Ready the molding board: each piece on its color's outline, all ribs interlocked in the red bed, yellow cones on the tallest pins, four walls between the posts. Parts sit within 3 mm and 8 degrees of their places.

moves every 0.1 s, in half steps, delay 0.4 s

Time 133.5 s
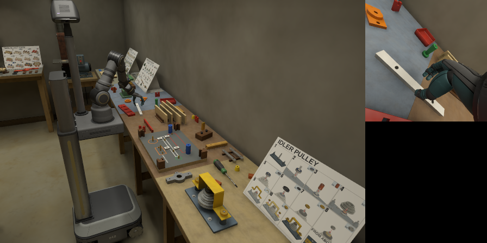C525 R414683708501600499595500532036t512515604i518564605m504564605e395580643

hold
hold
R503498498
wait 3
R502508499
R503516498
R504524499
R503526501500502500500
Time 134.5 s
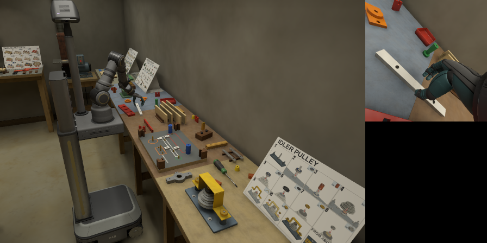C525 R414684708501600499595500532036t512515604i518564605m504564605e395580643

R502526499
R502524499
R502522499
R502520499
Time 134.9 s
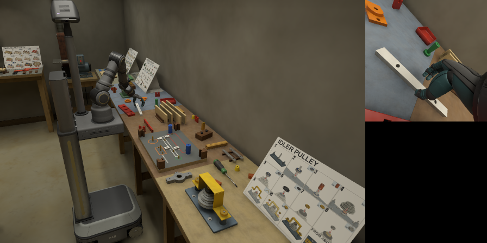C525 R414686708501600499595500532036t512515604i518564605m504564605e396581644

R502514499
hold
hold
Rt500503500i500498500m500497500
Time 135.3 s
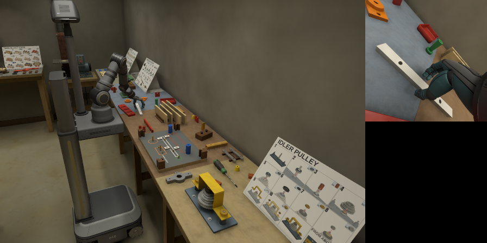C525 R414690708501600499595500532036t512515604i518564605m504564605e398584647

Rt500505500i500495500m500495500
Rm500495500
Rt500505500i500496500m500495500
Rt500504500i500496500m500495500
Rt500504500i500496500m500495500
